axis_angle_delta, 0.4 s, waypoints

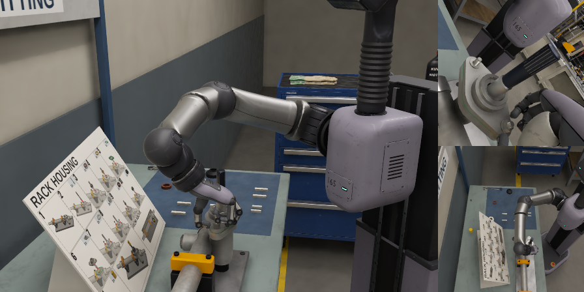R 441 28 136, 0 1 -100, -95 31 0, 15, tips 14 20 91, 14 59 91, 5 36 62, -8 34 56. Base. Camera 782 759 572, -41 -86 -31, -90 43 -1

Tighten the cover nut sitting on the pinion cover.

position: 0.0 0.0 0.0; rotation: -0.05 0.02 1.00 10.0; gripper: 1.6; thumb: 0.0 0.0 0.0; index: 0.0 0.0 0.1; middle: 0.0 0.0 0.0; ring: 0.0 0.0 0.0
base: 0.0 0.0 0.0
